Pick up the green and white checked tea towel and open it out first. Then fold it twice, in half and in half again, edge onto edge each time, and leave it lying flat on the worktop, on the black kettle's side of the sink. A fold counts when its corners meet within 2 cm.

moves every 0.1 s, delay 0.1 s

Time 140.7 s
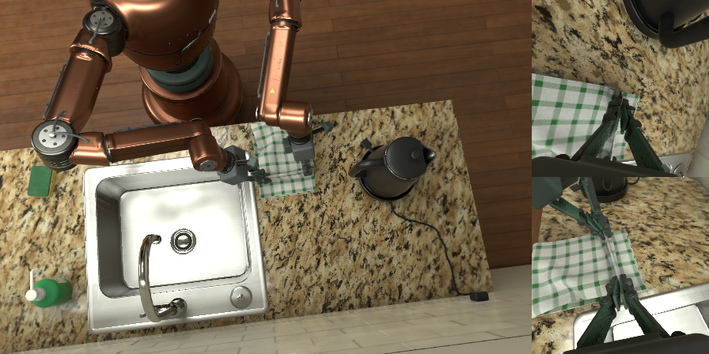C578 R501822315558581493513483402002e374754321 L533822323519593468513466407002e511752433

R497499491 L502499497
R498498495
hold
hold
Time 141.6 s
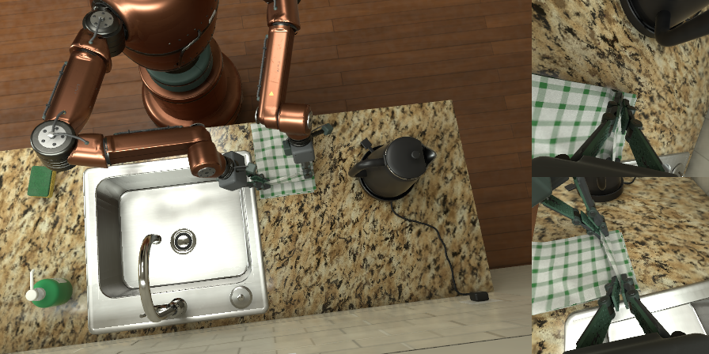C578 R500822312558581493513483402008e373755321 L534822321520593468513465407007e509753432

hold
R500499499 L500498499499500500500
R501496492 L501496493496500500500
R501492484 L502492487491500499500
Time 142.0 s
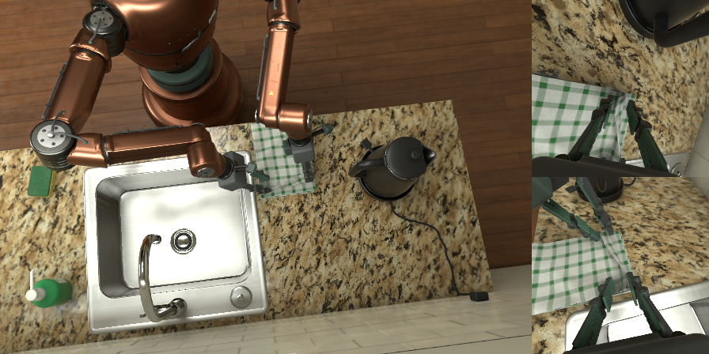C578 R500821312558581493513483402030e373754321 L534821321520592467513465407030e509752432

R500485480499500501500 L503485484487501500500
R497478480499501502540 L504478486486502502540
R493468487499501504540e500496501 L504468493489504505540e516486517
R488461494499501505540e498484505 L504461501493504507540
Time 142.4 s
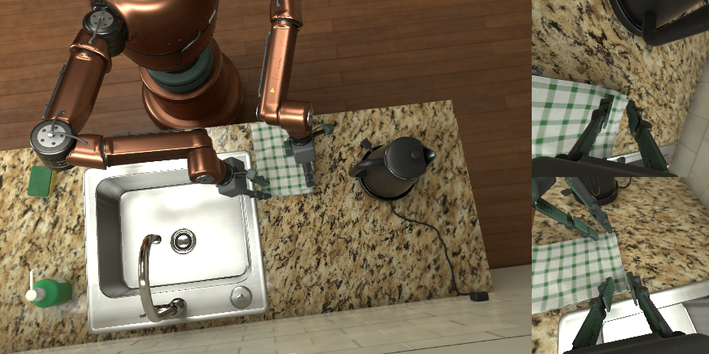C578 R500817306558581493513482402031e374754321 L535818317520588457512454412031e512751434

R484456501499501506540e495480507 L503456509496505508540
R480455506499501506540 L504455517498505508540
R478456511500501506540 L504456526501505509540
R476458515500501506540 L505458532503505510540
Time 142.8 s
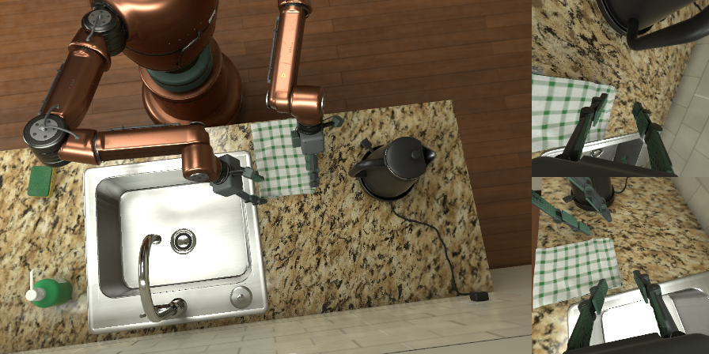C578 R496804305553584491513482402063e372748323 L536805318511586450511449414062e517746440

R475461518500501506540 L504461538505505510540
R474463520499501507540 L504463541505505511540e515483526
R474464521499501507540 L504464544505505511540
R474464521499501507539 L505464545505505511540
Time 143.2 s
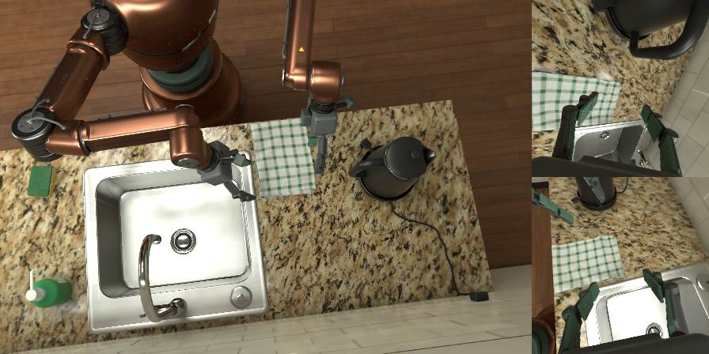C578 R488791310547588490513482402099e368744325 L538792329499588453512454412098e522740448

R473465521499501506500 L504465546506505511500
R474467519500501506500 L504467543506505510500
R481476514 L503477532
L501487518502502504500
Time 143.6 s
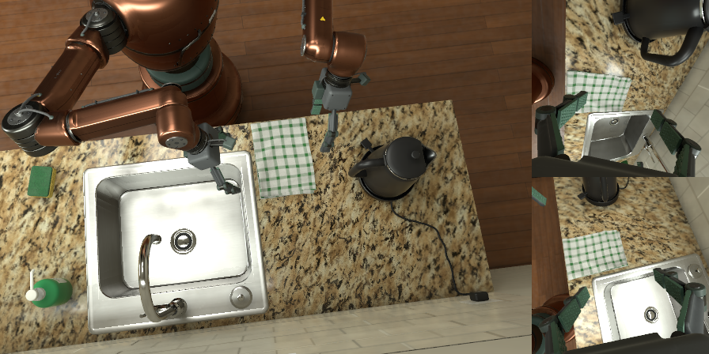C578 R479780316541590488513482402134e364741328 L539780344486590458512460409133e527736457

R497496503500500502500
L500500501501500501500
hold
hold
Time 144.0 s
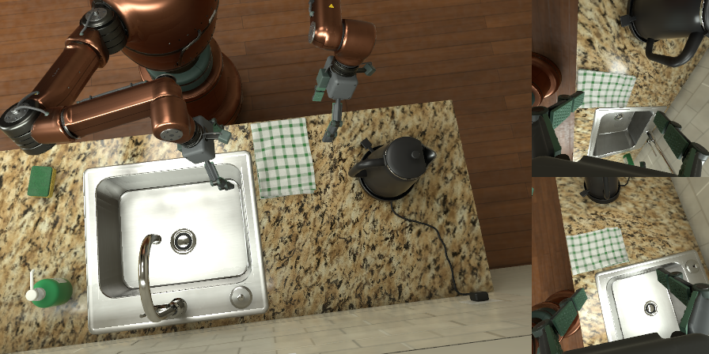C578 R477777318539591489513482402138e364740328 L539777348482590460512462408138e528735459

hold
hold
hold
hold
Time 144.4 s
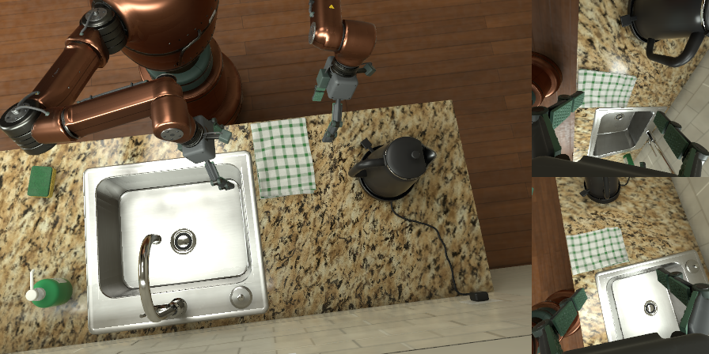C578 R477777318539592489513482402138e365740328 L539777348482590460512462408138e528735459

hold
hold
hold
hold
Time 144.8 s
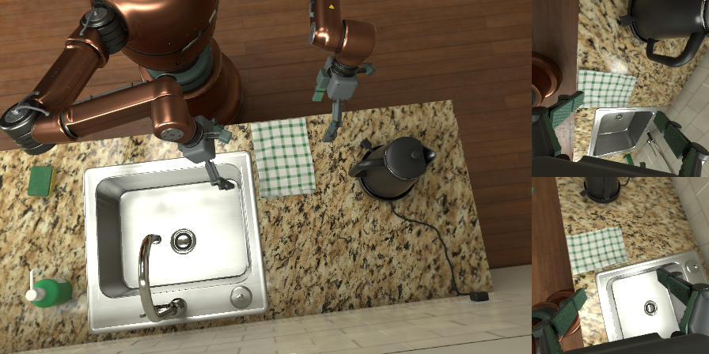C578 R477777318539592489513482402138e365740328 L539777348482590461512462408138e528735459

hold
hold
hold
hold
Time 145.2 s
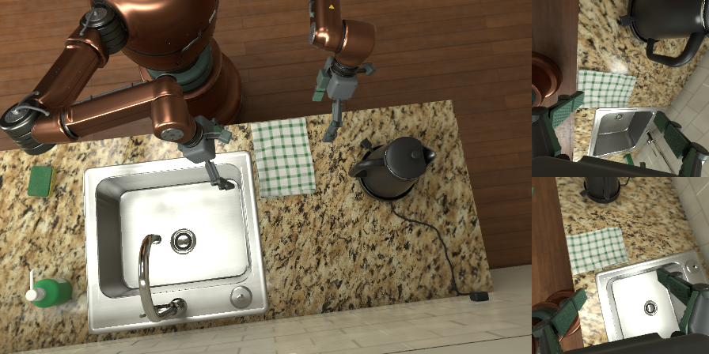C578 R477777318539592489513482402138e365740328 L539777348482590461512462408138e528735459

done
